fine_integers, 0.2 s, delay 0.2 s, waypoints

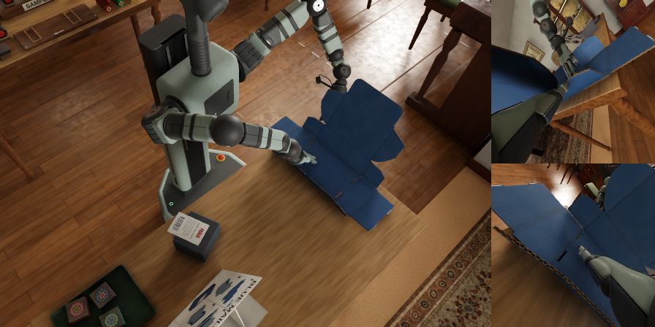R 423 82 791, -4 -18 -98, 24 95 -18, 24, tips 47 87 62, 21 118 84, 4 130 85, -14 119 85. L 397 344 802, 11 -20 -97, -47 85 -23, 23, tips 47 -87 62, 21 -116 85, 3 -129 86, -15 -122 82. Base. Camera 770 -635 2017, -34 42 -84, 76 65 1
42340,8158,79127,-3783,-30877,2852,2412,4688,8729,6234,2132,11833,8429,405,12969,8496,-1430,11949,8484,39712,34444,80177,-7689,29642,-3448,2270,4683,-8721,6213,2120,-11639,8517,257,-12863,8586,-1459,-12200,8196,0,0,0

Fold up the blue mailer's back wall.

42182,7823,78528,-3727,-30711,3451,1903,4727,8664,6266,2144,11713,8543,404,12455,9093,-1468,12161,8193,39955,33465,81174,-6709,30146,-2845,2570,4712,-8682,6243,2320,-12239,7817,391,-12964,8418,-1510,-12175,8134,-12,8,0
